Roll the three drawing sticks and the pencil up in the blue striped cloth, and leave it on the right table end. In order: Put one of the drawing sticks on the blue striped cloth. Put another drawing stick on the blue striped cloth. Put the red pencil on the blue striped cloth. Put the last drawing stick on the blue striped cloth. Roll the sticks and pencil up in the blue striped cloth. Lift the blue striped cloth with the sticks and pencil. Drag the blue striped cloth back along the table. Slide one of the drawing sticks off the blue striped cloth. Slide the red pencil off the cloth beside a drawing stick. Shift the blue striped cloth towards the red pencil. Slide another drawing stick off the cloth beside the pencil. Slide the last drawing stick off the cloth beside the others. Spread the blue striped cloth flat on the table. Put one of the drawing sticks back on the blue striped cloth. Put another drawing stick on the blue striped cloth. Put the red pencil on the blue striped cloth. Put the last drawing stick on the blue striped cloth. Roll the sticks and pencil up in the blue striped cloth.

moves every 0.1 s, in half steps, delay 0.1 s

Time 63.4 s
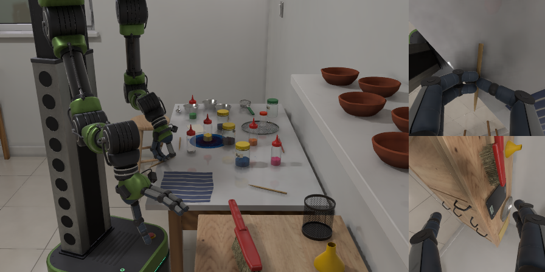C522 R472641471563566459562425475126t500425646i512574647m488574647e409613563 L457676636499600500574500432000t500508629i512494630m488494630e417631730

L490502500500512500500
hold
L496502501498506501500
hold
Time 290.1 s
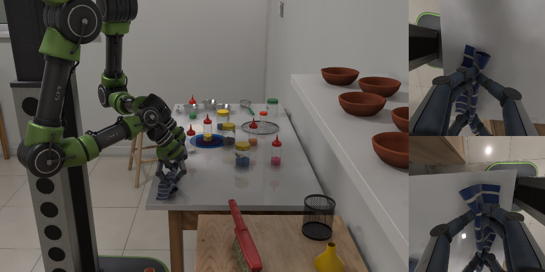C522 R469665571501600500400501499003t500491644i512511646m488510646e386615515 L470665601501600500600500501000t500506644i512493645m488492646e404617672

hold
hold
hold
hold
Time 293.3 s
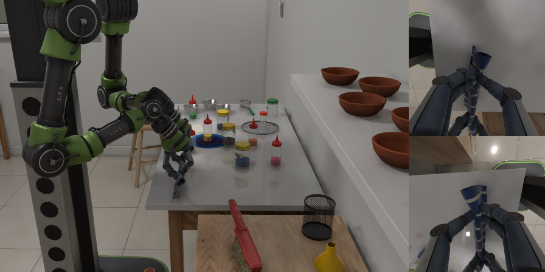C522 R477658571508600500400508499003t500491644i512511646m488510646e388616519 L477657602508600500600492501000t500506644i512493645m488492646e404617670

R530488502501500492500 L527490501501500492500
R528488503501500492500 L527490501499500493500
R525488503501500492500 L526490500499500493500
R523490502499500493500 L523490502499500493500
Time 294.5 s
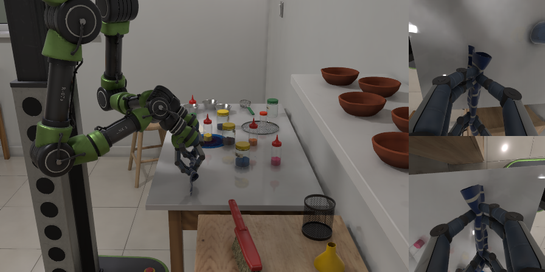C522 R487654572517599500401517499002t500491644i512511646m488510646e391618522 L487654602517599501599483501000t500506644i512493645m488493646e405618666

hold
hold
hold
hold
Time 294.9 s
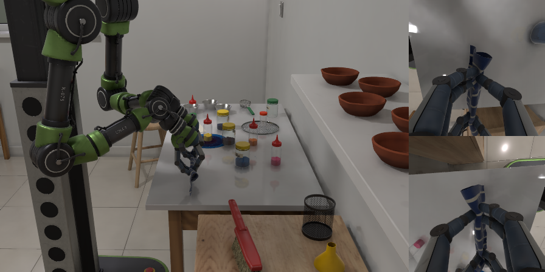C522 R487654572517598500402517499002t500491644i512511646m488510646e391618522 L486654602517598501598483501000t500506644i512493645m488493646e405618666

hold
hold
hold
hold
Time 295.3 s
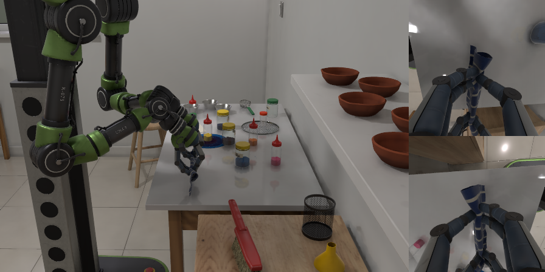C522 R487654572517599500402517499002t500491644i512511646m488510646e391618522 L486654602517599501598483501000t500506644i512493645m488493646e405618666

hold
hold
hold
hold
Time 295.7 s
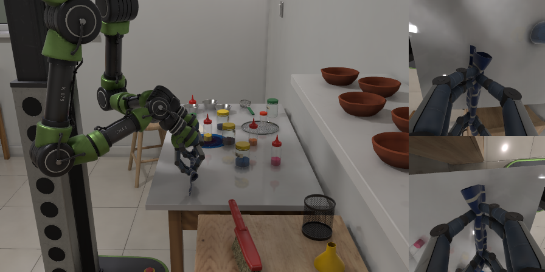C522 R487654572517599500402517499002t500491644i512511646m488510646e391618522 L486654602517599501598483501000t500506644i512493645m488493646e405618666

hold
hold
hold
hold
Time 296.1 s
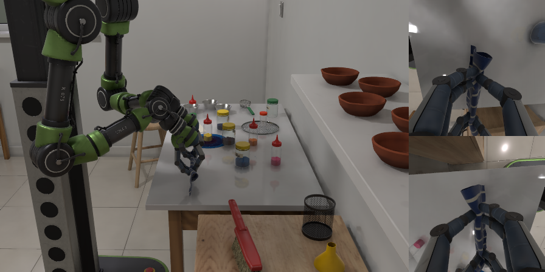C522 R487654572517599500402517499002t500491644i512511646m488510646e391618522 L486654602517599501598483501000t500506644i512493645m488493646e405618666

hold
hold
hold
hold
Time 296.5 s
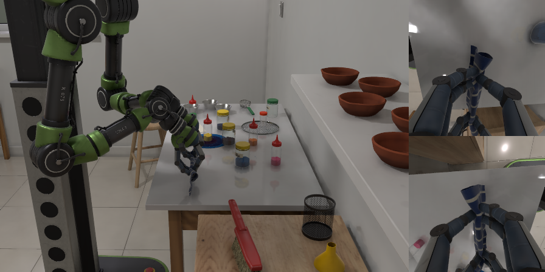C522 R487654572517599500402517499002t500491644i512511646m488510646e391618522 L486654602517599501598483501000t500506644i512493645m488493646e405618666

hold
hold
hold
hold
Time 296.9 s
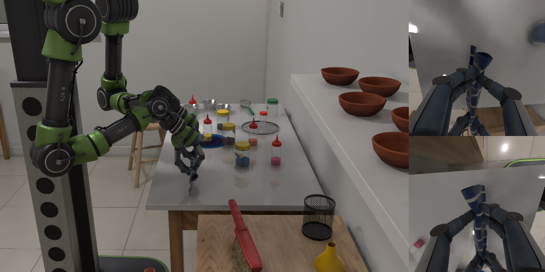C522 R487654572517599500402517499002t500491644i512511646m488510646e391618522 L486654602517599501598483501000t500506644i512493645m488493646e405618666

hold
hold
hold
hold
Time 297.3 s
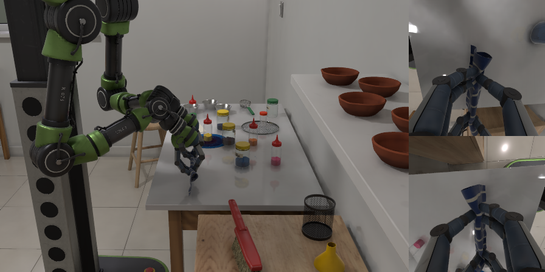C522 R487654572517599500402517499002t500491644i512511646m488510646e391618522 L486654602517599501598483501000t500506644i512493645m488493646e405618666

hold
hold
hold
hold
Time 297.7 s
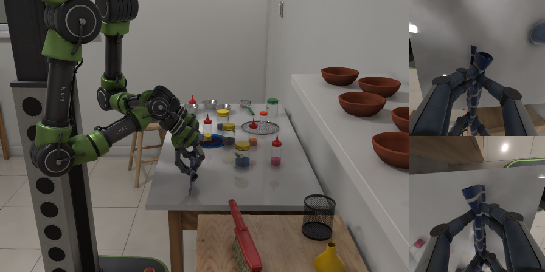C522 R487654572517599500402517499002t500491644i512511646m488510646e391618522 L486654602517599501598483501000t500506644i512493645m488493646e405618666

hold
hold
hold
hold
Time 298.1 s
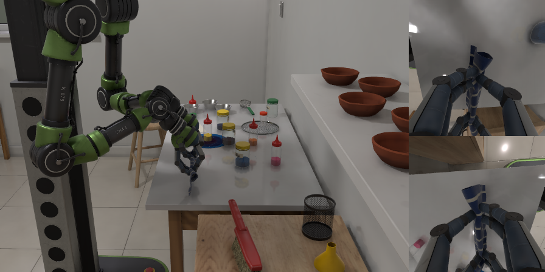C522 R487654572517599500402517499002t500491644i512511646m488510646e391618522 L486654602517599501598483501000t500506644i512493645m488493646e405618666

hold
hold
hold
hold
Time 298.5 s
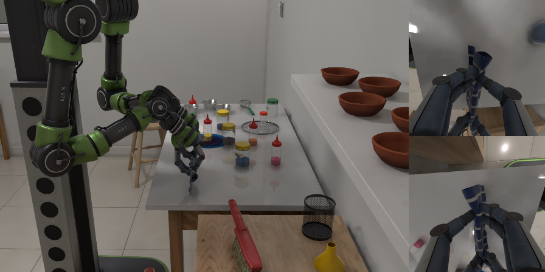C522 R487654572517599500402517499002t500491644i512511646m488510646e391618522 L486654602517599501598483501000t500506644i512493645m488493646e405618666

hold
hold
hold
hold
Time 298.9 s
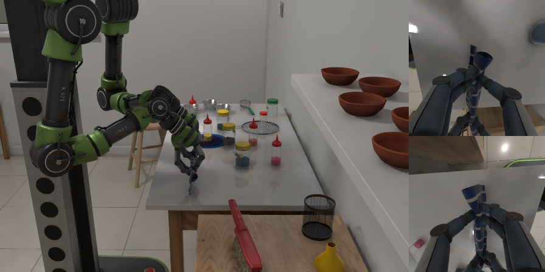C522 R487654572517599500402517499002t500491644i512511646m488510646e391618522 L486654602517599501598483501000t500506644i512493645m488493646e405618666

hold
hold
hold
Rm500496498
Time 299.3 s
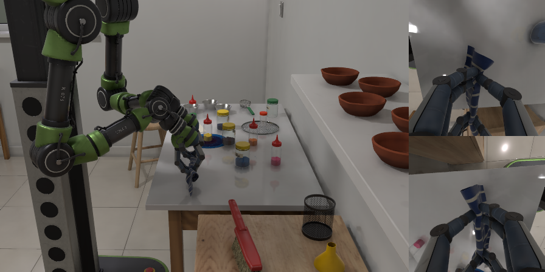C522 R487654572517599500402517499003t500491644i512511646m488510646e391618522 L486654602517598500598483501000t500506644i512493645m488492646e405618666

hold
hold
hold
Lt500497499
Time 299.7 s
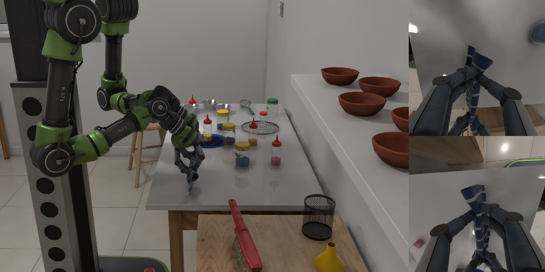C522 R487654572517599500402517499003t500491644i512511647m488510646e391618522 L486654602517599500598483501000t500506644i512493645m488492646e405618666

Li500501500
Li500502500
Lt500496498i500503499
Lm500505498
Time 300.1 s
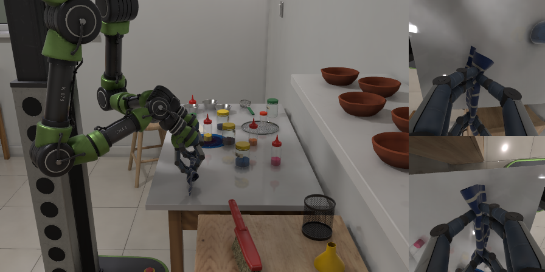C522 R487654572517599500402517499003t500491644i512511647m488510646e391618522 L486654602517599500598483501000t500506644i512493646m488492646e405618666

hold
hold
hold
hold
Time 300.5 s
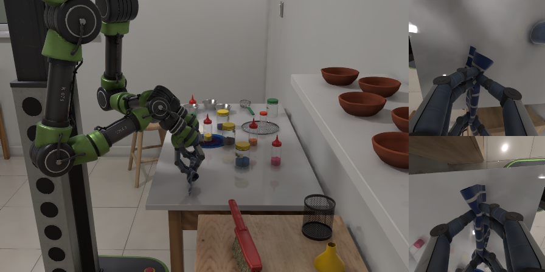C522 R487654572517598500402517499003t500491644i512511647m488510646e391618522 L486654602517599500598483501000t500506644i512493645m488492646e405618666

hold
hold
hold
hold
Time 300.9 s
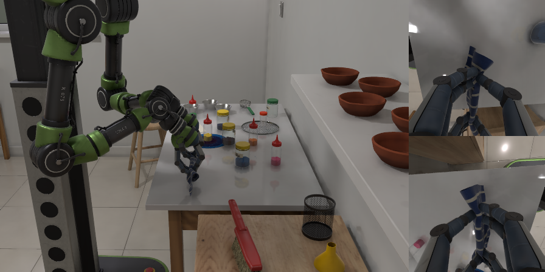C522 R487654572517598500402517499003t500491644i512511646m488510646e391618522 L486654602517599500598483501000t500506644i512493645m488493646e405618666

hold
hold
hold
hold
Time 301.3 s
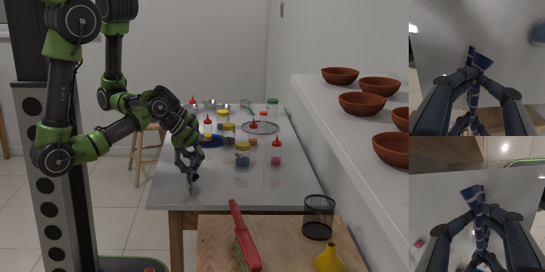C522 R487654572517598500402517499003t500491644i512511646m488510646e391618522 L486654602517599500598483501000t500506644i512493645m488493646e405618666

hold
hold
hold
hold
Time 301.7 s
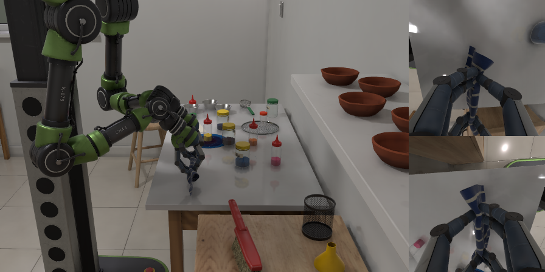C522 R487654572517599500402517499003t500491644i512511646m488510646e391618522 L486654602517599500598483501000t500506644i512493645m488493646e405618666

hold
hold
hold
hold
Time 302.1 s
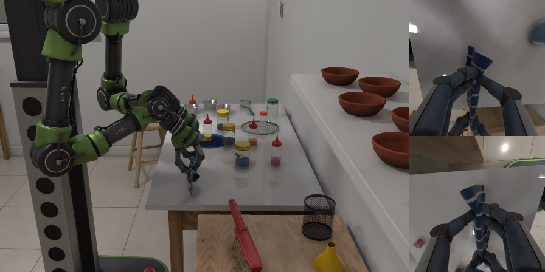C522 R487654572517598500402517499003t500491644i512511646m488510646e391618522 L486654602517599500598483501000t500506644i512493645m488493646e405618666

hold
hold
hold
hold
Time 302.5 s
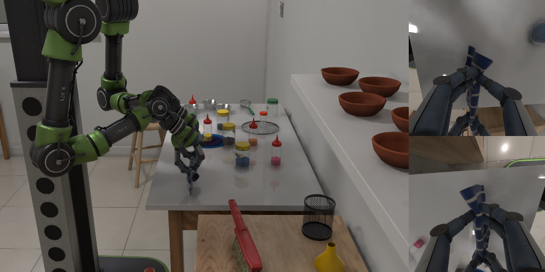C522 R487654572517598500402517499003t500491644i512511646m488510646e391618522 L486654602517599500598483501000t500506644i512493645m488493646e405618666

hold
hold
hold
hold
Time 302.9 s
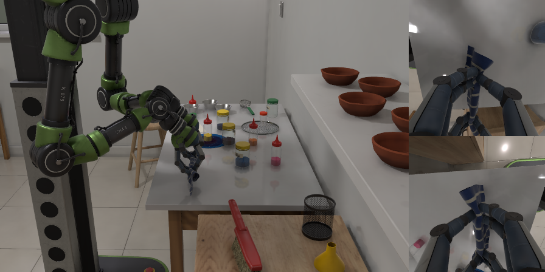C522 R487654572517598500402517499002t500491644i512511646m488510646e391618522 L486654602517599500598483501000t500506644i512493645m488493646e405618666

hold
L498500501500500497500
R500500500500502497500 L498500501499500496500
R500502500499502493500 L500502500499500493500
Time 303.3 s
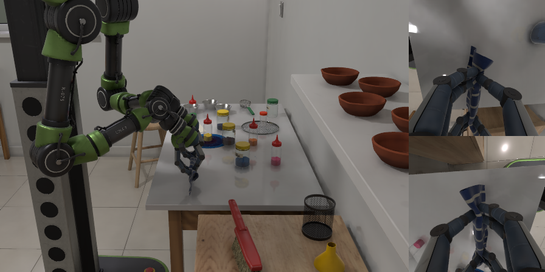C522 R487654572517599500402517499002t500491644i512510646m488510646e391618522 L487654602518598501598482501000t500506644i512493645m488493646e405618666

R498502501501500489500 L500502500500502490500
R498502501501500486500 L498502501500502487500
R498502501500500484500 L498502501500500484500
R498502501500500484500 L498502501500500484500
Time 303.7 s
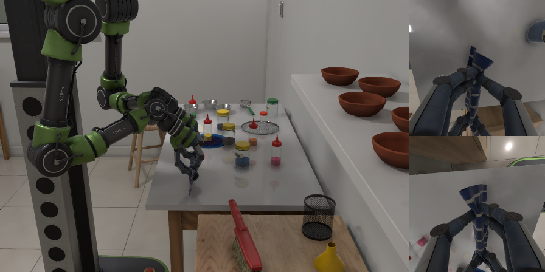C522 R487654572523597500403523499002t500491644i512510646m488510646e389617520 L487654602523597500597477500000t500506644i512493645m488493646e404618669

R498502501500500484500 L497504500500500484500
R498502501500500484500 L498504501500500484500
R499504498500500484500 L497504500500500484500
R497504500500500484500 L497504500500500484500
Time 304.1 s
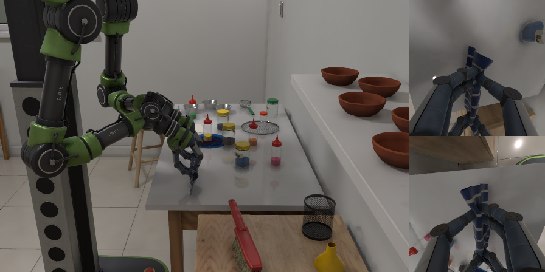C522 R487655572531595500405531500002t500491644i512510646m488510646e387616516 L487655602532595500595468500000t500506644i512493645m488493646e403617672

R494506499501500486500 L494504499499502486500
R487510500501500489500 L488510502498500488500
R480514498 L480514501499500493500
R473518499 L473518502
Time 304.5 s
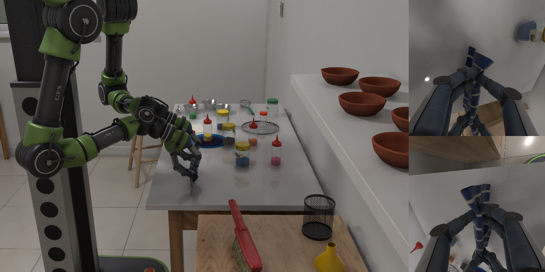C522 R486656572539592500408539500002t500491644i512510646m488510646e386614513 L486656602540592500592460500000t500506644i512493645m488493646e404615676

R472522500500500503500 L470520501501500504500
R472522500499500508500 L470520501499500508500
R474520500499500511500 L473520499499500511500
R479516499500500510500 L479516499500500510500
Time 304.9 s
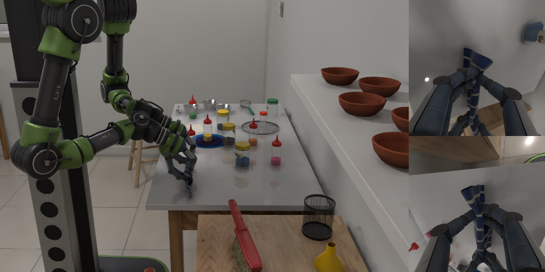C522 R482659572539592500408539499002t500492644i512510646m488510646e386613509 L481659602540592500592460500000t500506644i512493645m488493646e405615679

R484510500501500507500 L484512500501500507500
R490506500t500504499
hold
hold
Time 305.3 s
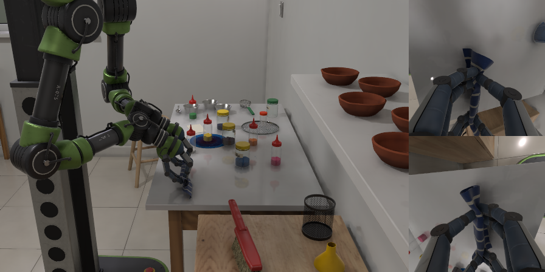C522 R479662572534594500406534500000t500492643i512510646m488510646e386612508 L478661602535594500594465500000t500506644i512493645m488493646e405614680

Rm500496499
Rt500503499i500497499 L500500500
Rm500497499
hold
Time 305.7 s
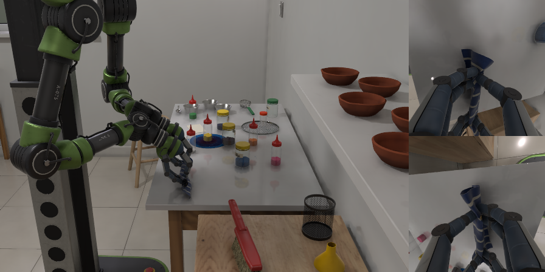C522 R479662572534594500406534500000t500494644i512508646m488508645e386612508 L478661602535594500594465500000t500506644i512493645m488493646e405614680

Rt500504499i500497499m500497499
L499500498
hold
Ri500496499m500496499
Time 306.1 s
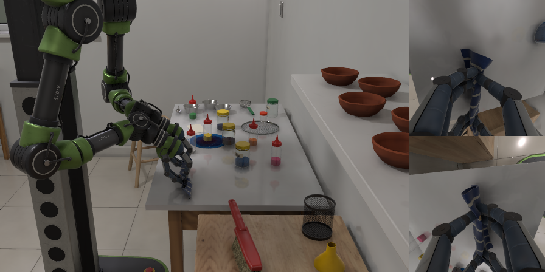C522 R479662572534594500406534500000t500494644i512508646m488508645e386612508 L478662602535594500594465500000t500506644i512493645m488493646e405615680

L500500500
Rt500504498
hold
Rm500495498
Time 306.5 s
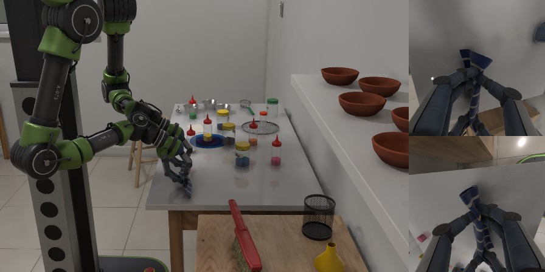C522 R479662572534594500406534500000t500494644i512508646m488508646e386612508 L478662602535594500594465500000t500506644i512493645m488493646e405615680

hold
hold
R502498499 L500498500
R502494499500500503500 L503494500500500503500
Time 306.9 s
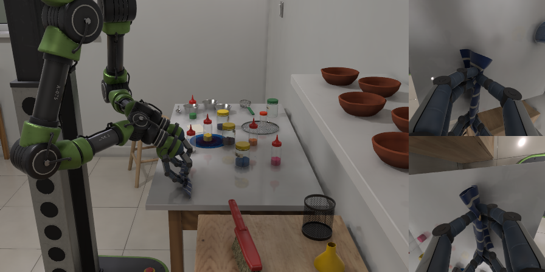C522 R479662572534594500406534500000t500494644i512508646m488508646e386612508 L478662602535594500594465500000t500506644i512493645m488493646e405615680

R507488499 L508490501
R513484500499500506500 L514484501499500506500
R518480500499500506500 L520480502501500507500
R523474499499500508500 L523474499500498510500
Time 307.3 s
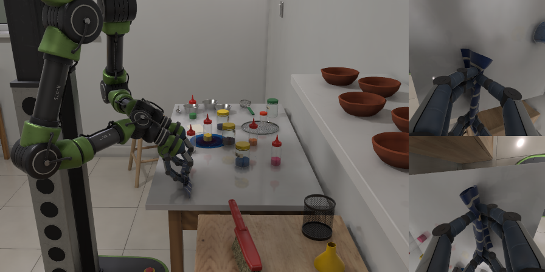C522 R480661572532595500405532499000t500494644i512508646m488508646e386613510 L480660602533594500594467500000t500506644i512493645m488493646e404615678

R527474501499500508500 L528474500502498509500
R530476499499500508500 L533476499501500507500
R534480501499500508500 L534482501501500507500
R537484501 L537484501501500507500
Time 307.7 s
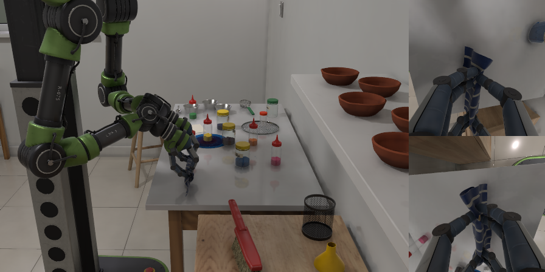C522 R484656572528596500404528499000t500494644i512508646m488508646e387615516 L484656602528596500596472501000t500506644i512493645m488493646e404617673

R538486500499500506500 L540486501501500507500
R538488500499500506500 L540488501499500506500
R536490499499500506500 L537492501499500506500
R531492500499500506500 L533492502
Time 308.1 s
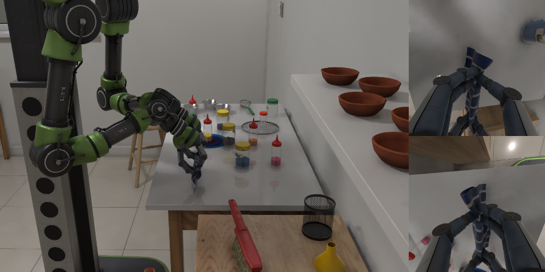C522 R491654572524597500403524499000t500494644i512508646m488508646e391618523 L491654602524597500597476501000t500506644i512493645m488493646e405618666

R524496501 L525494503500500503500
R517496502500500503500 L517496502500500503500
R510498502 L508498501
hold
